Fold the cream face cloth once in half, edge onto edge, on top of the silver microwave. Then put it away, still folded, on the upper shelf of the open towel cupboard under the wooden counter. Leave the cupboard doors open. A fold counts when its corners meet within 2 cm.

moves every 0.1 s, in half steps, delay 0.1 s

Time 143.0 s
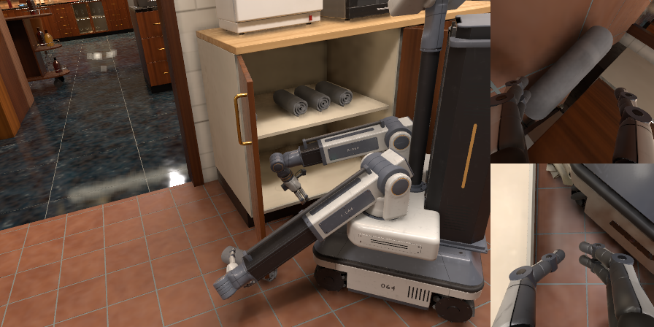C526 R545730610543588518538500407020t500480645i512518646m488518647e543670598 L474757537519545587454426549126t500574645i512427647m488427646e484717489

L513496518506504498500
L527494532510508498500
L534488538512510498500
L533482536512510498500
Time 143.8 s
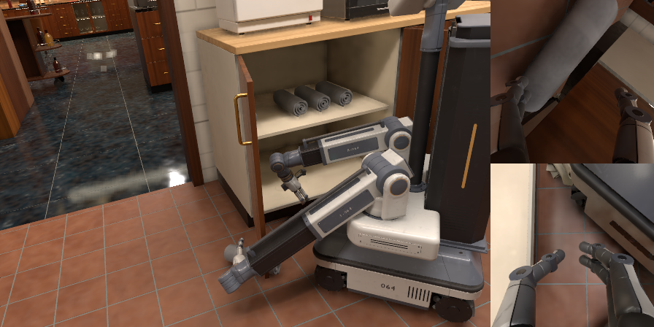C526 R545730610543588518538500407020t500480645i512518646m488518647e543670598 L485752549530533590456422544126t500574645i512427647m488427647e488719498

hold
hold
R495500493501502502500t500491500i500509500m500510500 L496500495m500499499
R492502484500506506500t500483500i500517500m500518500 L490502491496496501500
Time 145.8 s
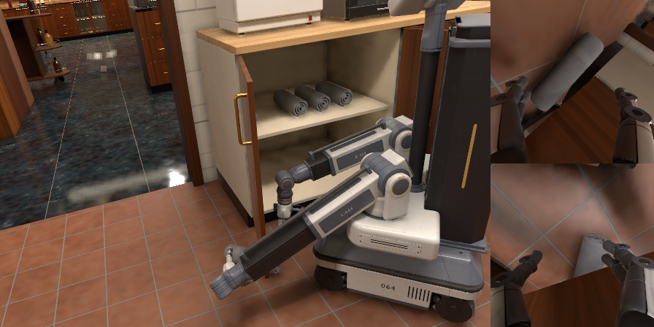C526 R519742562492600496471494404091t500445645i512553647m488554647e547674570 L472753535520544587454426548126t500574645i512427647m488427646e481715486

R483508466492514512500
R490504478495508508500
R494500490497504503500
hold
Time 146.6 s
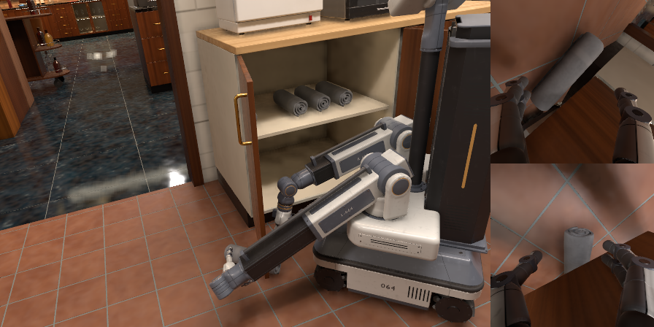C526 R516744556484598492463487408091t500445645i512553647m488554647e548676567 L472753535520544587454426548126t500574645i512427647m488427646e481715486

hold
R498502501499500503500t500504500i500498500m500499500
R499506503495498504500t500513500i500492500m500493500
R498512505490496506500t500504500i500498500m500499500
R494518507485494510500t500512500i500491500m500491500
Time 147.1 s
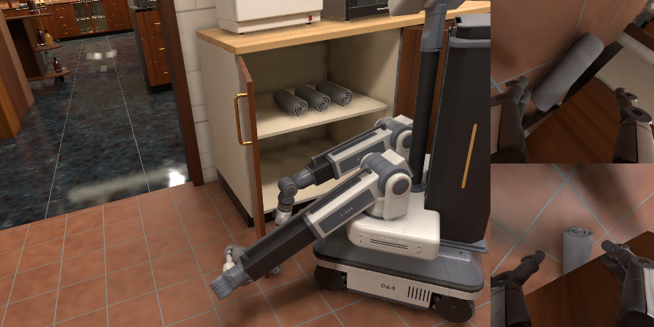C526 R515745556482598489465483408079t500453646i512549647m488550647e549677570 L472753535520544587454426548126t500574645i512427647m488427646e481715486

R493522509481494512500t500495500i500502500m500501500
R493524509481494512500
R495524508481494512500t500492500
R494524507481494512500
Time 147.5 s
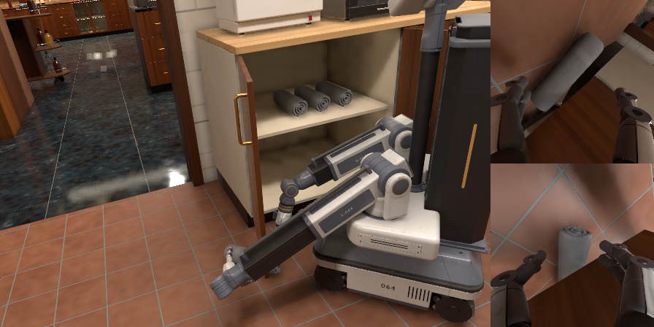C526 R513750557475593475471468410084t500449646i512550647m488550647e551684577 L472753535520544587454426548126t500574645i512427647m488427646e481715486

R492524507479492512500
R493524509481492512500
R493522509482494513500
R494520507483496513500
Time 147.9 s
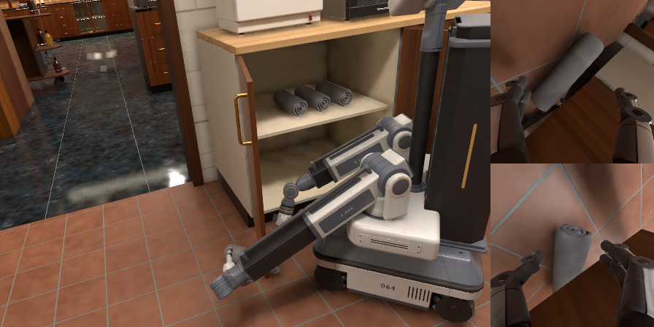C526 R512756559468586461479453414086t500448646i512551647m488551647e553691585 L472753535520544587454426548126t500574645i512427647m488427646e481715486

R496516506486496509500
R497510503491496505500
hold
hold
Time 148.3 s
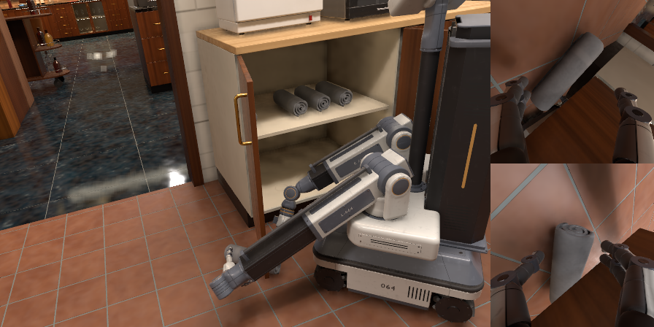C526 R511758559465582454483447417086t500448646i512551647m488551647e554695589 L472753535520544587454426548126t500574645i512427647m488427646e481715486

hold
R500500500t500498500i500502500m500502500
R497504497
R496506495i500502500
R496508495
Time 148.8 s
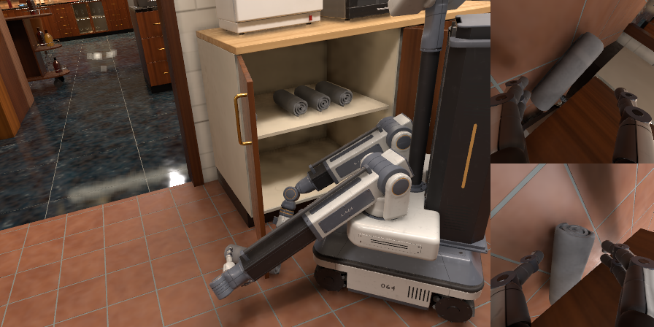C526 R510759559466582454483447417089t500446646i512552647m488552647e553696588 L472753535520544587454426548126t500574645i512427647m488427646e481715486

R498508494
R497508493
R495506493
R496506495
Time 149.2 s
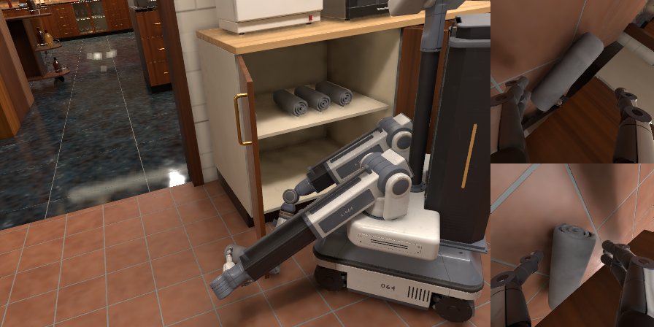C526 R510761557466582454483447417089t500446646i512552647m488552647e552698587 L472753535520544587454426548126t500574645i512427647m488427646e481715486

R496508495
R496508495
R496506495
R496506495
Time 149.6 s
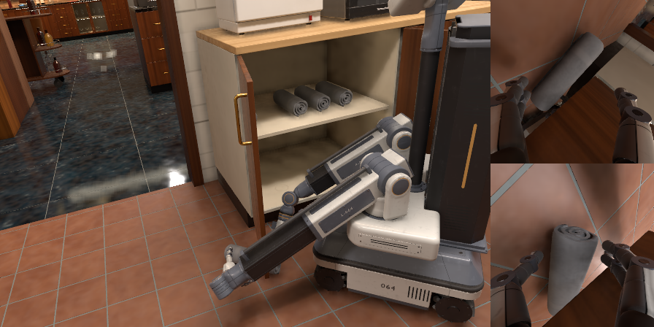C526 R509763556466582454483447417089t500446646i512552647m488552647e551700586 L472753535520544587454426548126t500574645i512427647m488427646e481715486

R496508495
R496508495
R496506495
R495506493
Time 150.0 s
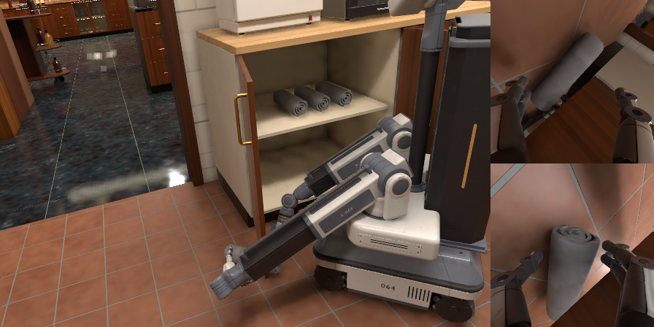C526 R508765555466582454483447417089t500446646i512552647m488552647e550702585 L472753535520544587454426548126t500574645i512427647m488427646e481715486

R497508493
R498508494
R496508495
R496506495
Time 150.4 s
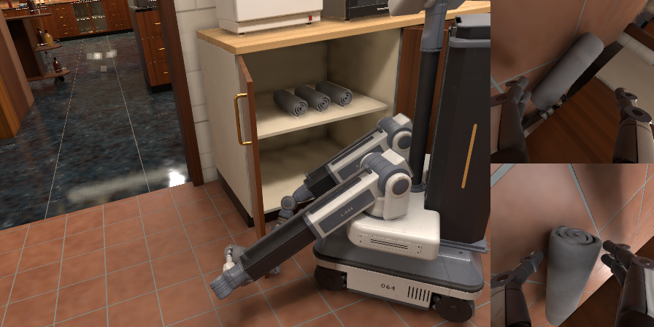C526 R507767554466582454483447417091t500446646i512554647m488554647e549703584 L472753535520544587454426548126t500574645i512427647m488427646e481715486

Rm500499500
hold
hold
R501500502500500500500i500497500
Rm500497499
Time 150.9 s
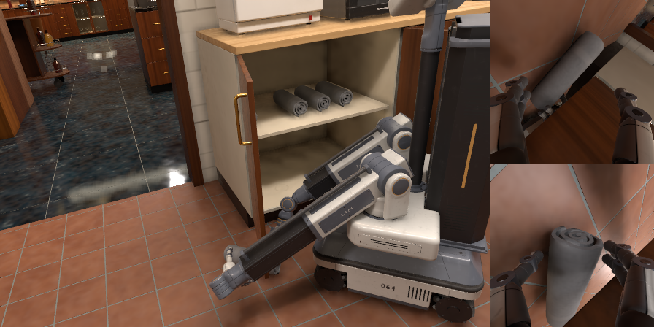C526 R507768554466582454483446417091t500446646i512555646m488554647e549704584 L472753535520544587454426548126t500574645i512427647m488427646e481715486

hold
Ri500496501
hold
Rt500506500i500498501m500498501
Rt500511500i500499500
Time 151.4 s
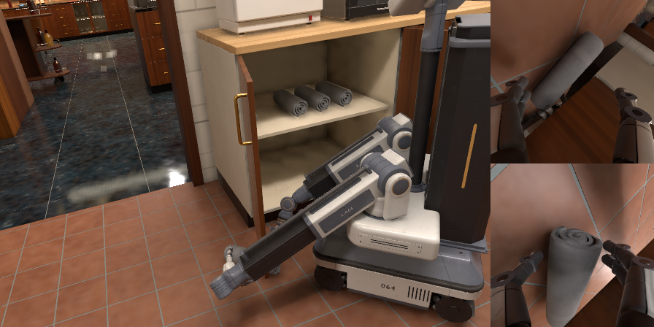C526 R507768554466582454483446417090t500447646i512554647m488553646e549704584 L472753535520544587454426548126t500574645i512427647m488427646e481715486

Ri500499500
Rt500507500i500500499
Rt500499500i500494501m500493501
Rt500508500i500486501m500485501
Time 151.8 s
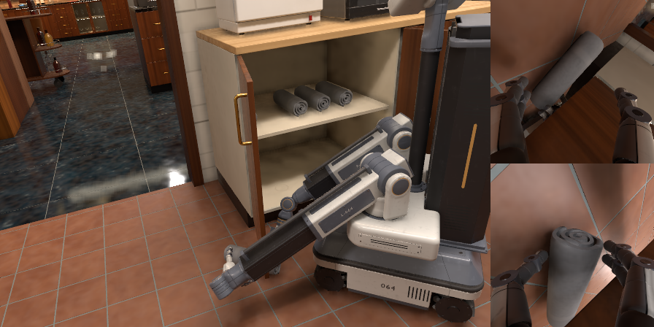C526 R507768554466582454483446417084t500454646i512554646m488554646e549704584 L472753535520544587454426548126t500574645i512427647m488427646e481715486

Rt500517498i500479500m500479500
Rt500519498i500482500
Rt500521497i500482499m500481499
Rt500521497
Rt500521497i500482499m500482499
Rt500522497i500482499m500481498
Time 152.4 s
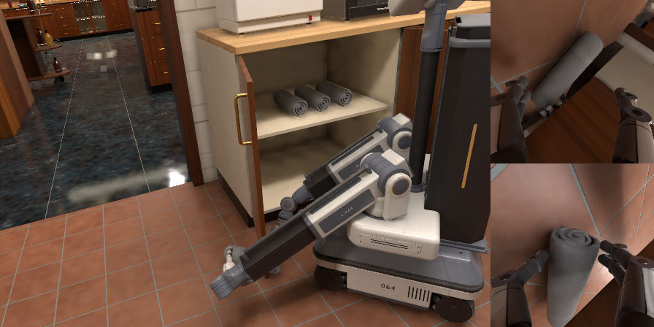C526 R507768554466582454483446417075t500456645i512548647m488547647e549704584 L472753535520544587454426548126t500574645i512427647m488427646e481715486

Rt500523497i500480499m500480498
hold
hold
hold
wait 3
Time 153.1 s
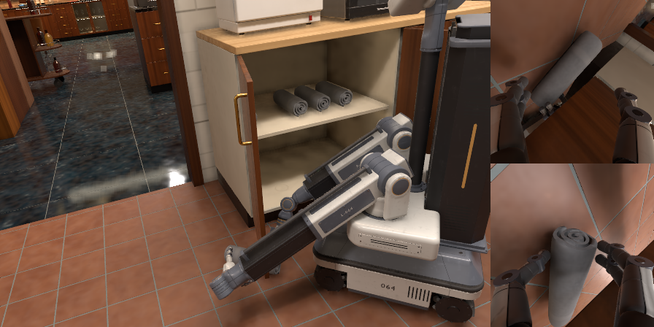C526 R507768554466582454483447417068t500458646i512544647m488543647e549704584 L472753535520544587454426548126t500574645i512427647m488427646e481715486

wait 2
R502496506500498500500
R507496512500494500500t500524495i500480497m500482498
R511494524500488500500
R515494533500484500500
